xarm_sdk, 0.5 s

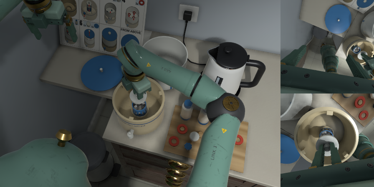R 491 -69 160, -1 -1 -100, -76 -64 1, 17. L 560 190 352, 0 0 -100, 0 -100 0, 110. Camera 60 -184 919, 49 12 -86, 14 -99 -6
right.set_servo_cartesian([491.2, -69.0, 160.0, 179.5, 0.0, -49.9])
right.set_gripper_position(129)
left.set_servo_cartesian([560.3, 190.1, 352.4, -180.0, 0.0, 0.1])
left.set_gripper_position(850)

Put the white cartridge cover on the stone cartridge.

right.set_servo_cartesian([492.2, -67.1, 115.3, 180.0, 0.0, -49.9])
right.set_gripper_position(4)
left.set_servo_cartesian([560.1, 189.3, 352.6, -180.0, 0.0, 0.0])
